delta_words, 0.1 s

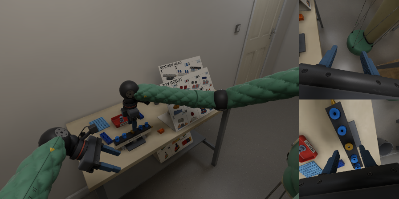R -123 533 630, -5 100 -1, 46 2 -89, 51. L -147 471 366, 76 64 13, 17 0 -99, 60. Base. Camera 660, -3 52 86, 100 6 0

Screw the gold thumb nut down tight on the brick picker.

R right 7 up 17 away 1 tipnear 1 ccw 2 tipleft 6 open 6 L right 0 B500500500
